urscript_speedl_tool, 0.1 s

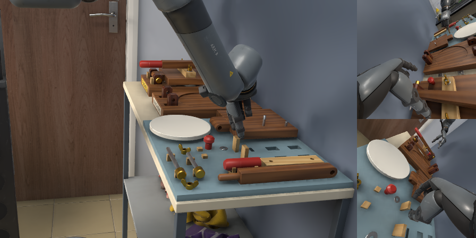R 174 369 965, 26 96 6, -3 -6 100, 20, tips 17 21 124, 26 71 125, 6 44 75, -13 40 66. L 98 267 1584, 16 98 -14, -72 21 66, 71, tips 17 13 122, 29 -106 124, 6 -44 75, -13 -40 67. Base. Camera 1246, 2 34 94, 100 -6 0

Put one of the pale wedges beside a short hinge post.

speedl(in_tool([0.021, -0.004, 0.051, 0.00, 0.00, 0.00]), a=5) # right
rq_move(204) # right
set_thumb([0.000, 0.000, 0.000]) # right
set_index([0.000, 0.000, 0.000]) # right
set_middle([0.000, 0.000, 0.000]) # right
set_ring([0.000, 0.000, 0.000]) # right
speedl(in_tool([0.000, 0.000, 0.000, 0.00, 0.00, 0.00]), a=5) # left
rq_move(65) # left
set_thumb([0.000, 0.000, 0.000]) # left
set_index([0.000, 0.000, 0.000]) # left
set_middle([0.000, 0.000, 0.000]) # left
set_ring([0.000, 0.000, 0.000]) # left
set_base([0.000, 0.000, 0.00])
